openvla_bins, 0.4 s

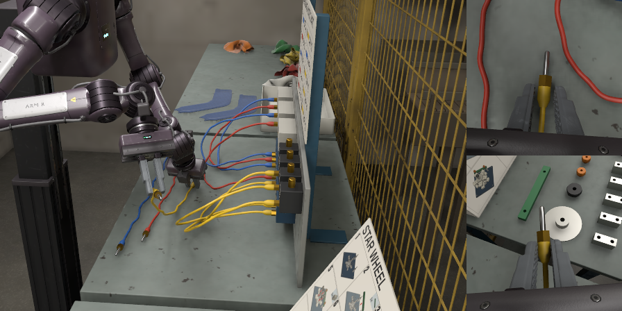R -162 69 1085, 24 92 -31, -94 13 -33, 14. L -127 88 1622, 12 54 83, 97 12 -22, 20. Base. Camera 771, 2 -91 -42

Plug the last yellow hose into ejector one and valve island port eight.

128 128 128 128 128 128 0 128 128 128 128 128 128 5 128 128 128
